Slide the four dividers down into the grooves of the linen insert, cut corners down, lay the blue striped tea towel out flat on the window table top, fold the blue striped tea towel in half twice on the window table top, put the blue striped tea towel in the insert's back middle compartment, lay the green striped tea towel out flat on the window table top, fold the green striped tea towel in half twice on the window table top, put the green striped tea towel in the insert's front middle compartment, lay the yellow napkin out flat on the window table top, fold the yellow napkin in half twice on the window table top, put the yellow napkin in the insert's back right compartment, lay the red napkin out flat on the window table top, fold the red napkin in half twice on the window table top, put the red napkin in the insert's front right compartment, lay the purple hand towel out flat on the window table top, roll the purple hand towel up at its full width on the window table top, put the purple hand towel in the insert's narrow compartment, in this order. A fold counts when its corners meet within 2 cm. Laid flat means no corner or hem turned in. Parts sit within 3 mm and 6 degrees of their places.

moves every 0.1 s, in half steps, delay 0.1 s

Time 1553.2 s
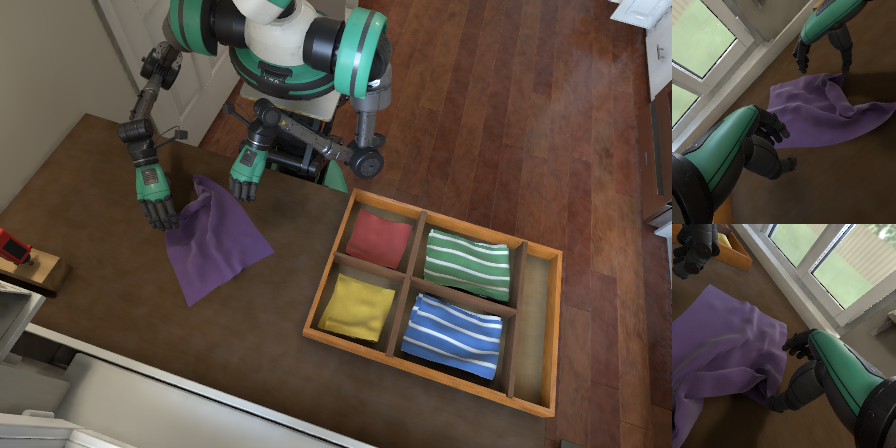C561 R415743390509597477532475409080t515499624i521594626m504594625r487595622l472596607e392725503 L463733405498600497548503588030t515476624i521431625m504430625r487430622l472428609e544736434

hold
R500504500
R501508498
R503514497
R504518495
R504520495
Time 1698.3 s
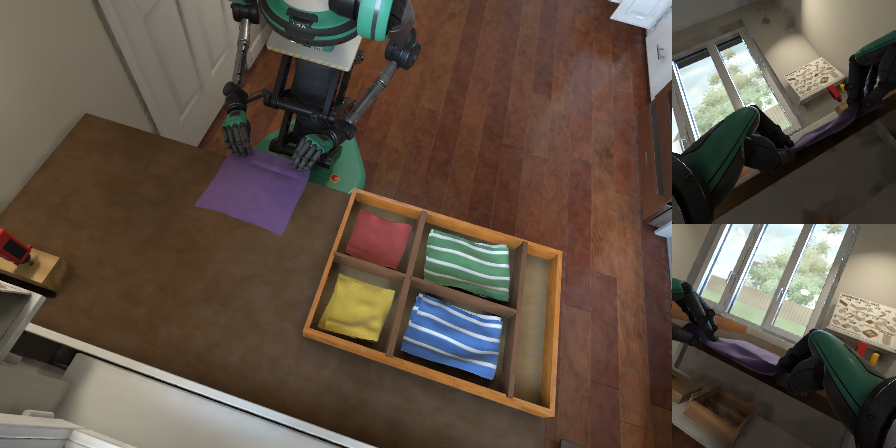C561 R458755452525557422492421439000t514536625i521549625m504549626r488547622l473549609e449727585 L494754442439544434528590534000t515466625i522452625m504451626r488453621l472451609e581727541

R508500523502500499500 L509498521511500497500
R507500519505500497500 L507496519514500496500
R506498514507498496500 L504494514516500494500
R502496507511498497500 L502492507518500495500
R498494499514500496500 L500492500519500493500
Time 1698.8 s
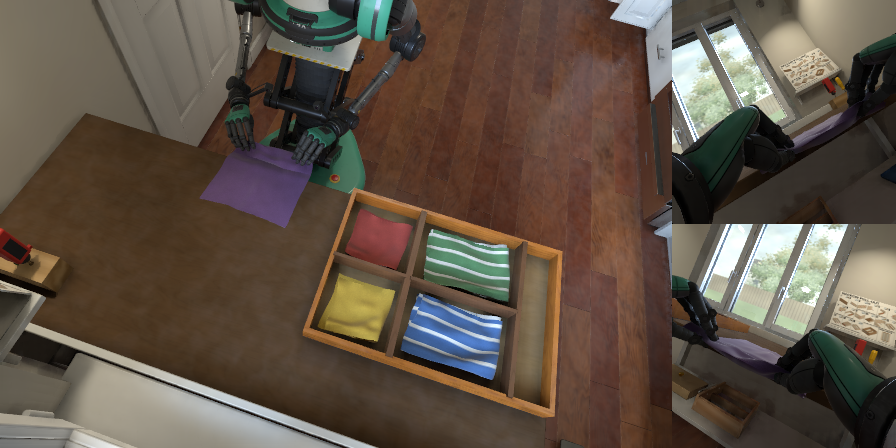C561 R460755458526559424490423437000t515536625i522549625m505549626r488547622l473549609e450723590 L495753447441553440531584544000t515466625i522452625m504451626r488453621l472451609e585722545

R497492495516500494500 L499494496519500493500
R498490493516500494500 L497494495519500493500
R500492494516500496500 L497492495518500495500
R499494496516500496500 L497490495518500495500
R499492496516500494500 L499492496518500495500
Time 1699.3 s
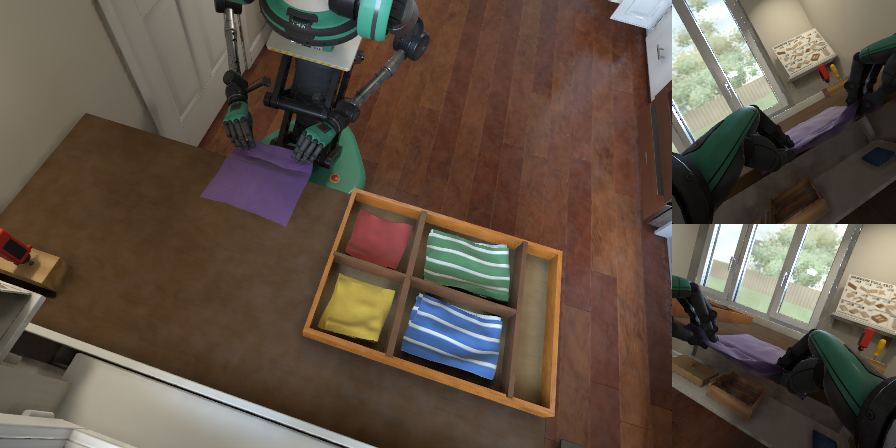C561 R460753457529568432487433427000t515537625i522549625m505549626r488547622l473549609e431722588 L495752447444566450536574557000t515466625i522452625m504451626r488453621l472451609e587721544

R497492495516500494500 L499492496521500493500
R497492495516500494500 L499492496519500493500
R499494496516500496500 L500492494519500493500
R499494496516500496500e438480462 L500494494518500495500
R497494495516500496500 L500494494518500495500
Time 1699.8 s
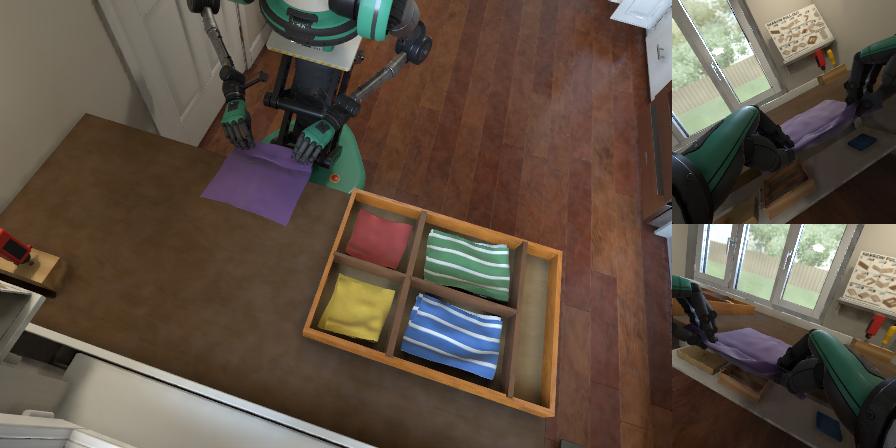C561 R460752456532575443484444418000t515537625i522549625m505549626r488547622l473549609e413718580 L495751446448577462539561569000t515466625i522452625m504451626r488453621l472451609e589723540

R497496497511500497500 L499494496512500495500
hold
hold
hold
R500496494507500498500 L500498494507500498500
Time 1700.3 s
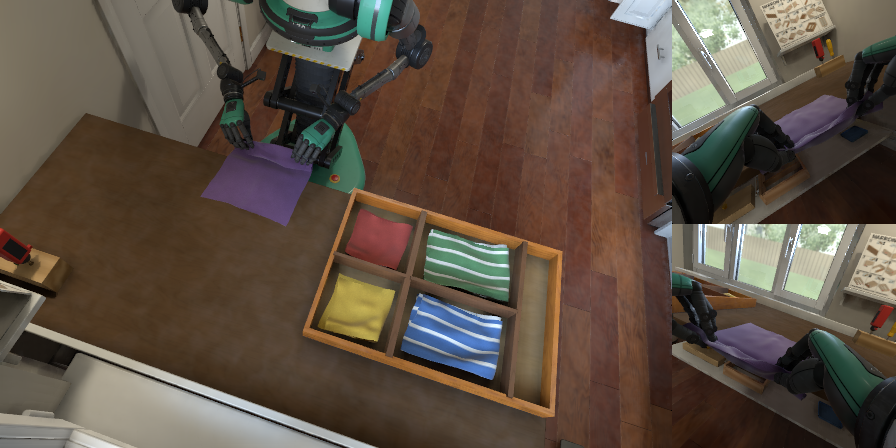C561 R459752456534579449483451414000t515537625i522549625m505549626r488547622l473549609e405715575 L495750446450581469541553574000t515466625i522452625m504451626r488453621l472451609e589724537

R497496489514500494500 L497496489516500496500
R496496486519500493500 L496494486518500495500t500489497
R497496489518500495500 L495494488519500493500
R497496489518498495500 L496494491519500493500
R496496491518498495500 L496496491519500493500
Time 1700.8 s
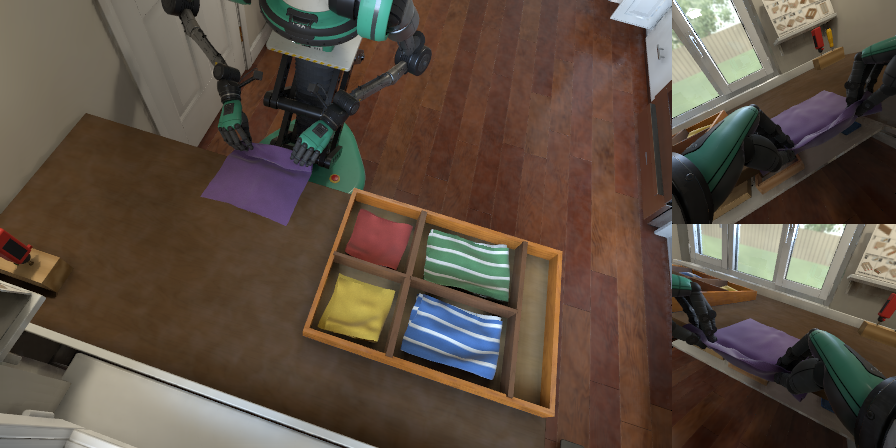C561 R459751454537583458481462409000t515537625i522549625m505549626r488547622l473549609e398713567 L494750443453586479543543580000t515466625i522452625m504451626r488453621l472451609e588727531

R494496490518500495500 L495496488519500493500
R494494490518500495500 L496496486520500495500
R495494488519500493500 L498496487520500495500
R495494488519500493500 L498498487519500493500
R496496486518500495500 L496496486519500493500
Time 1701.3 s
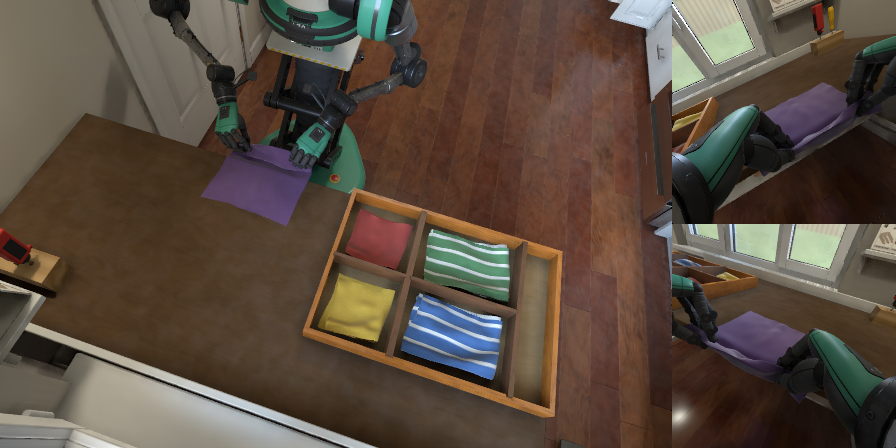C561 R458750451542586472480478404000t515537625i522549625m505549626r488547622l473549609e393710558 L493749441458591494545526586000t515466625i522452625m504451626r488453621l472451609e585732522

R496498486518500495500 L496496484519500493500
R496498484518500495500 L497498482519500493500
R494500484518500495500 L495500482518500495500
R493500481519500493500 L492500483518500495500
R493500481519500493500 L494500484519500493500
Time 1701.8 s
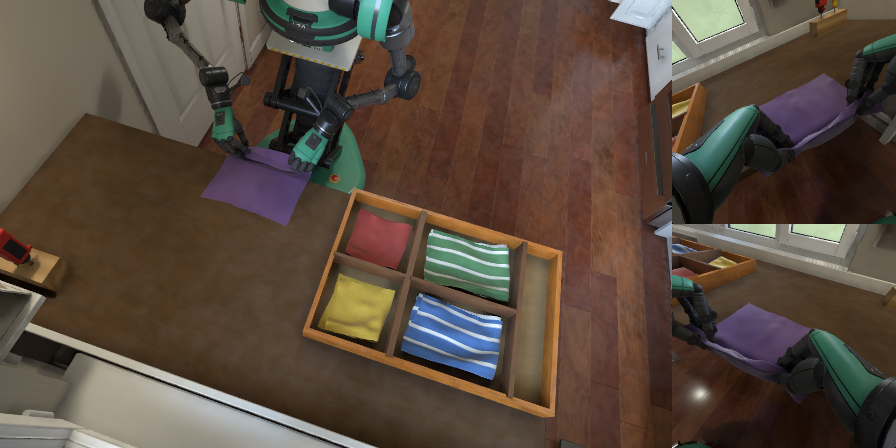C561 R457750448546588486479495402000t515537625i522549625m505549626r488547622l473549609e391709550 L492749438464593509546509589000t515466625i522452625m504451626r488453621l472451609e579735510

R495500482518500495500 L495502482519500493500
R493502481520500495500e498498462 L495502480518500495500
R493504479519500493500 L493502479518500495500
R491504479519500493500 L493504479519500493500
R495506482516500494500m500494498 L493504481516500494500
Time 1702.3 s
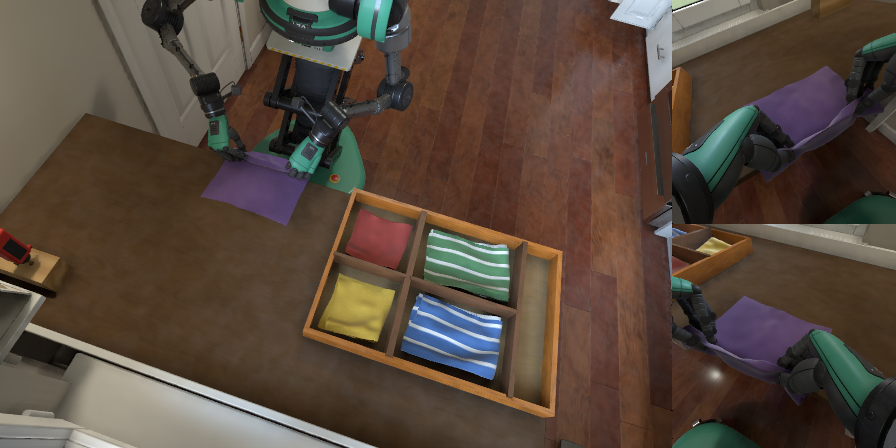C561 R456751444551586501479513403000t515537625i522549625m505549626r488547622l473549609e391710541 L491749433468592525545492589000t515466625i522452625m504451626r488453621l472451609e572736499

R496504484513500498500 L494504484514500496500
R497504489509500498500 L497502489509500496500
R498502493507500498500m500495497 L498502493507500498500
R499500498
R498500499
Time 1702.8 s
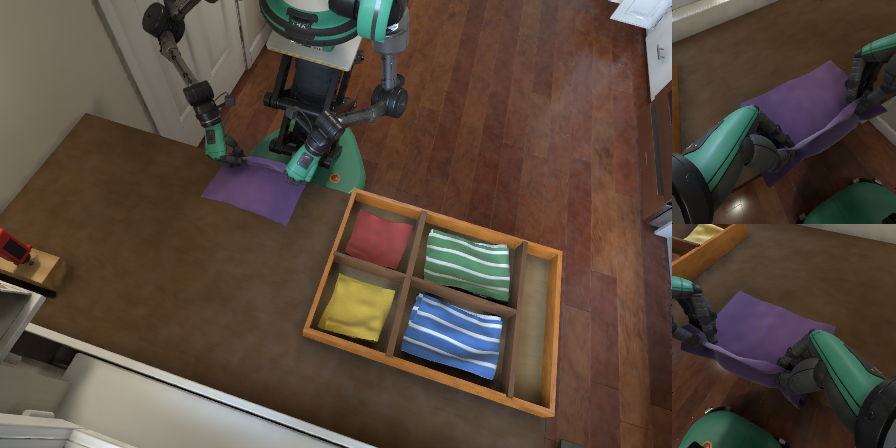C561 R455752441555583510480525405000t515537625i522549625m504548626r488547622l473549609e393711535 L490751430472589535545480587000t515466625i522451625m504451626r488453621l472451609e567736492

hold
hold
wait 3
R501500498 L499500496502500501500
R499498496502500501500 L498502491502500499500
R496498491502500499500 L497502489504500499500
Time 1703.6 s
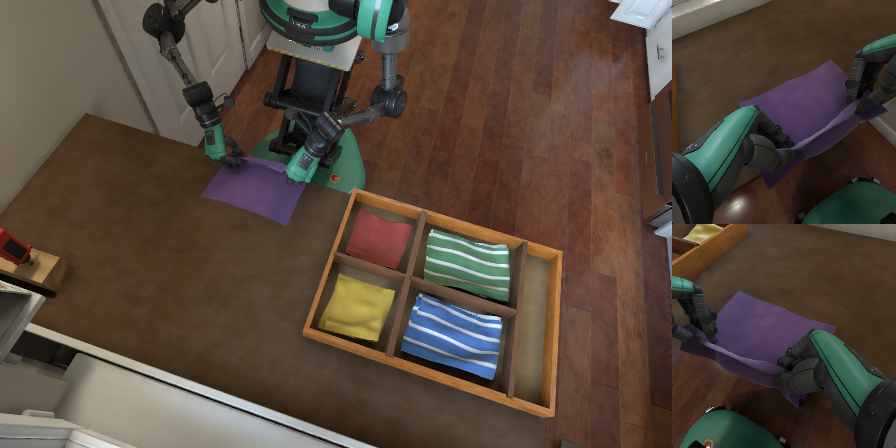C561 R455752440555583511480525405000t515537625i522549625m504548626r488547622l473549609e393711535 L490751429472589536545479587000t515466625i522451625m504451626r488453621l472451609e567736492

R495498488502500499500 L495502488507500498500
R495500488504500499500 L493502488507500498500
R497500489504500499500 L494500486504500499500
R498500491 L497502489504500499500
R498500493 L498500491
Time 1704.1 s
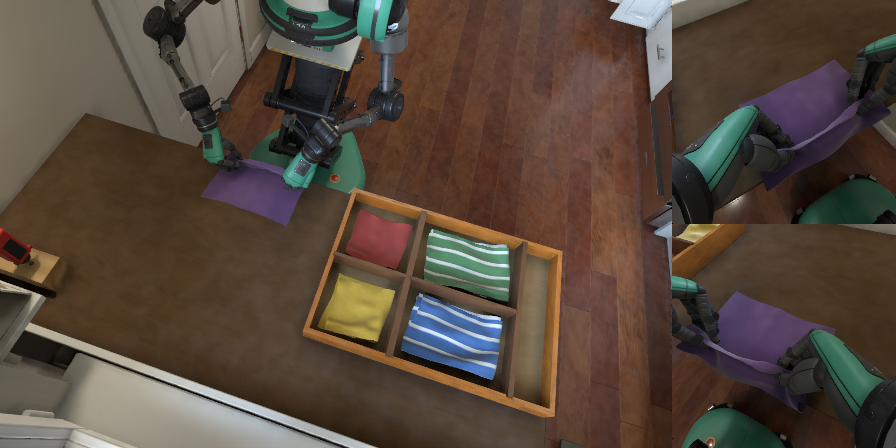C561 R454752438556582514481529406000t515537625i522549625m504548626r488547622l473549609e394711532 L488751426473588540545474586000t515466625i522451625m504451626r488453621l472451609e564735487

hold
R498498499500500500500
L500500500500500500500
hold
hold
hold
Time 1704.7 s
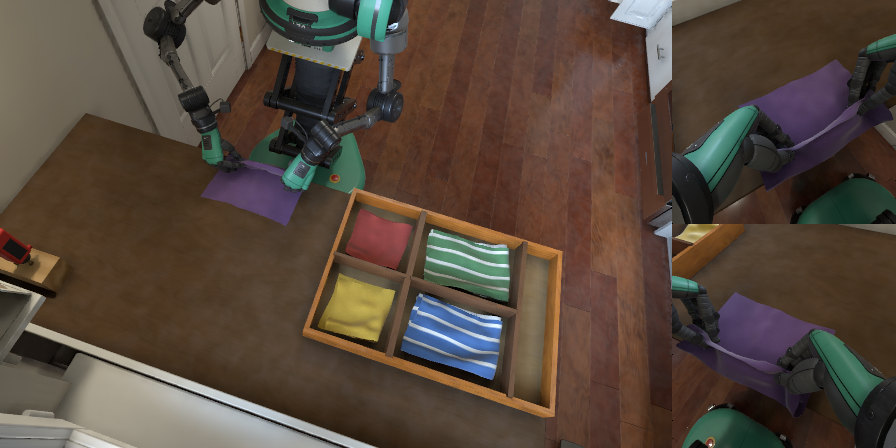C561 R453752437555582514481529406000t515537625i522549625m504548626r488547622l473549609e394711531 L488752425474587541544473585000t515466625i522451625m504451626r488453621l472451609e563735486

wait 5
R500498500 L501498498498500501500
R499496498496500501500t501508497i499500499m500503499r499507501l498506501 L501498496495500503500t500496499i500497501m500496500r499493502l498493501
R499494496491500502500t500491500i500517503m500516501r499520502l496519502 L499496496493500502500t500510500i500481502m500483501r499477503l497480502
R497492495489500503500t500477500i500531502m500530500r500529501l499529501 L499494496491500504500t500521499i500474501m500473501r498466502l499472501
R497492495489500503500t500475500i499526500m501525500r500526499 L497492495489500503500t500522499i499474499m500473500r500476499l502475499
R498492493488500505500m501513499r501514498 L497494495489500503500t500513499i499484498m501485498r502491498
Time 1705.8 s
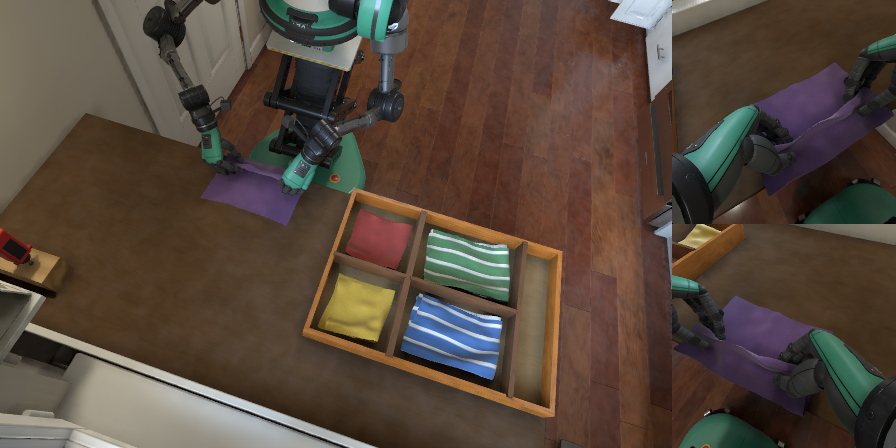C561 R453751436554583510480524405022t515529625i522566628m503565627r487567624l469568611e394711532 L488751424472589537545478587024t515474625i522435627m503435627r486431624l470432611e564735487

R497494495489500503500i499505498m500507499r501506498l502507498 L497494495489500503500m501493498r502496498l502493498
R497494495489500503500 L500494494489500503500
R497496495491500504500t500499500 L500494494491500504500i500499500
L501496498493500502500
R499500498498500501500
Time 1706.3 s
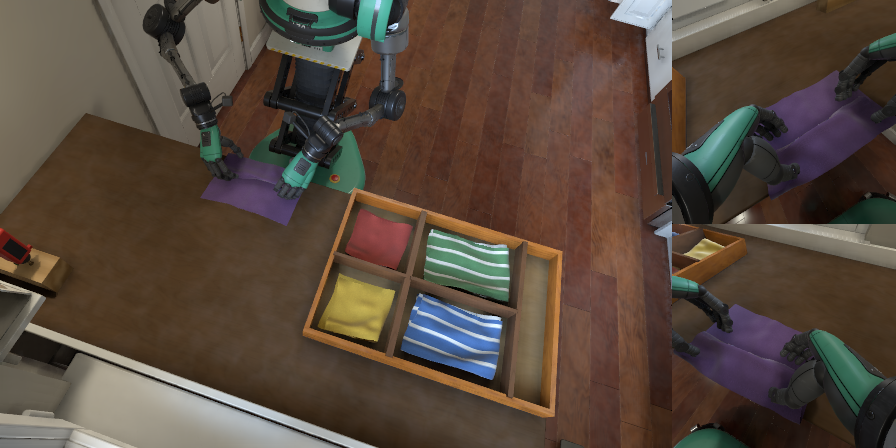C561 R452750434552586501480514403053t515513624i521581625m504581625r488581621l472583609e393711534 L487749422470591528545488588053t515487624i521419625m504419625r488418622l473416609e566735489

R500500500 L500500500
hold
hold
hold
Re508510502
R500498500e524532509
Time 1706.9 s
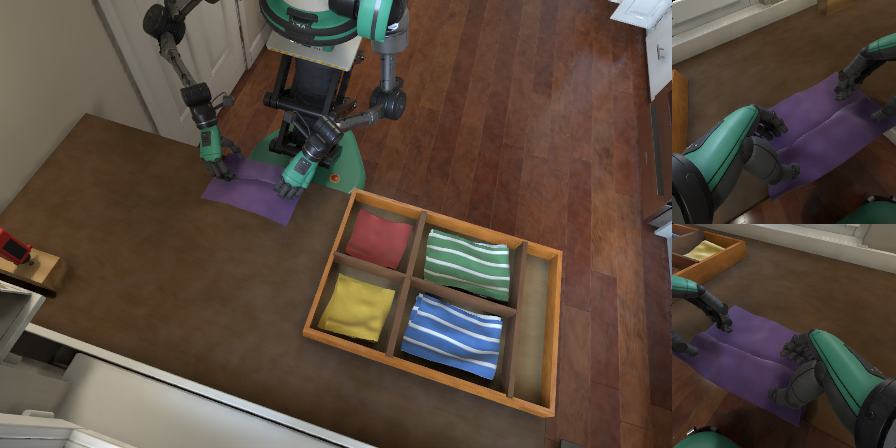C561 R452750434551586500480513403054t515512624i521581625m504582625r488582621l472583609e393711534 L487749422469591527545489588053t515488624i521419625m504419625r488418622l473416609e566735489

Re542550512
Re554556513
Re561556511
Re566554508
Re567548506
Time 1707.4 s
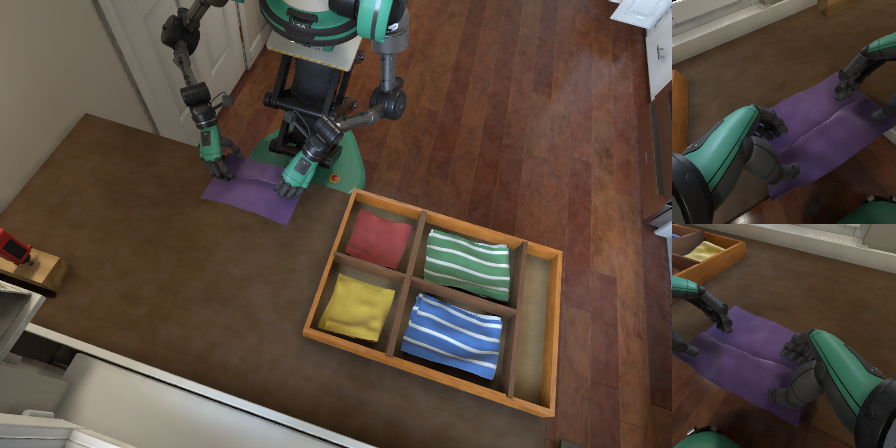C561 R452749434551586500480513403054t515512624i521581625m504582625r488582621l472583609e404722537 L487749422469591527545489588053t515488624i521419625m504419625r488418622l473416609e566735489

hold
R500500500e518512501
R500500500500500500500
hold
hold
